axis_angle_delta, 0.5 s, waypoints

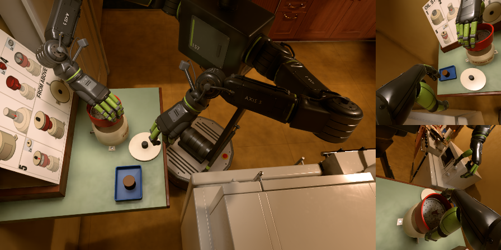R 491 -112 165, 1 4 -100, -31 95 4, 96, tips 17 -9 123, 21 113 119, 4 111 123, -14 106 122, -28 107 101. L 435 135 214, 0 0 -100, -94 33 0, 65, tips 15 -7 124, 24 -86 125, 6 -86 125, -10 -41 66, -21 -39 60. Base. Camera 716 389 879, -44 -30 -85, -66 74 8

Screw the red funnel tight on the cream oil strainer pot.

right position: 0.0 -0.1 -0.3; rotation: 0.01 0.03 1.00 9.0; thumb: 0.0 -0.4 -0.1; index: 0.0 0.4 -0.3; middle: 0.0 0.4 -0.3; ring: 0.0 0.5 -0.2; little: 0.0 0.3 -0.2
left position: 0.0 0.0 0.0; gripper: 6.5; thumb: 0.0 0.0 0.0; index: 0.0 0.0 0.0; middle: 0.0 0.0 0.0; ring: 0.0 0.0 -0.1; little: 0.0 0.0 0.0
base: 0.0 0.0 0.0
